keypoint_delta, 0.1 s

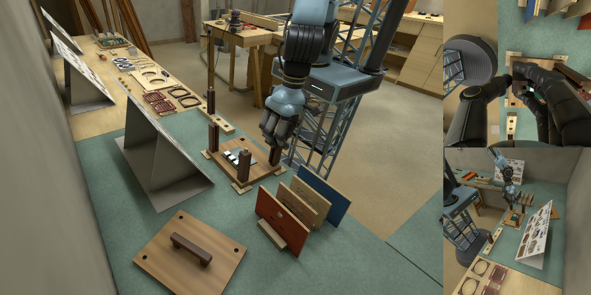R 188 427 595, -3 100 -3, -81 -4 -58, 20, tips 0 -20 176, 30 0 176, 0 23 178, -30 3 176. Base. Camera 554, 2 62 79, 100 -2 0

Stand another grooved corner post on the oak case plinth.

R500504500488500491512501508t500507498i500500500m500488496r500500500 B500500500
